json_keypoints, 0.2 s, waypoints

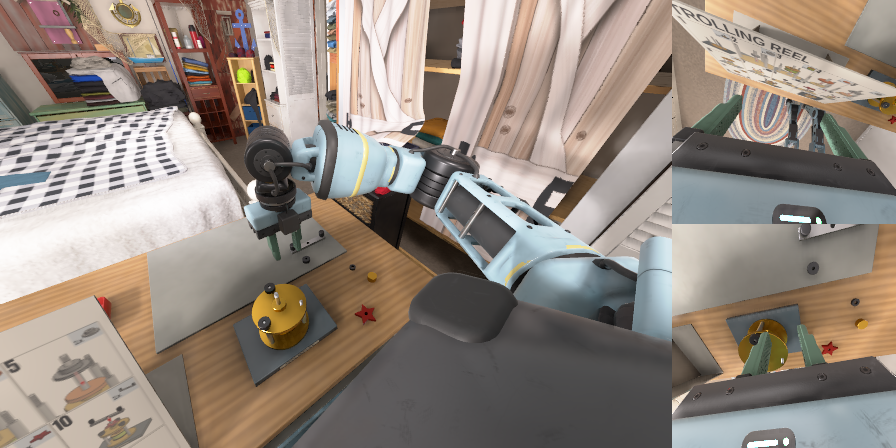R 500 -203 161, 1 0 -100, -8 -100 -1, 38. L 436 283 338, 0 0 -100, 0 -100 0, 110. Base. Head -42 39. Camera 177 -57 504, 58 -52 -63, -66 -75 0
{"right": {"points": [499.1, -203.7, 281.0, 502.2, -174.3, 161.2, 497.8, -231.8, 160.9]}, "left": {"points": [436.2, 282.9, 457.8, 436.4, 217.6, 338.0, 436.2, 347.6, 337.6]}, "base": [0.0, 0.0, 0.000], "head": [-0.726, 0.682]}

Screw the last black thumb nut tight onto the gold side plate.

{"right": {"points": [523.5, -236.1, 273.9, 516.6, -209.3, 154.0, 532.2, -261.6, 153.9]}, "left": {"points": [436.2, 282.9, 457.9, 436.4, 217.6, 338.1, 436.2, 347.6, 337.8]}, "base": [0.0, -0.1, 0.000]}
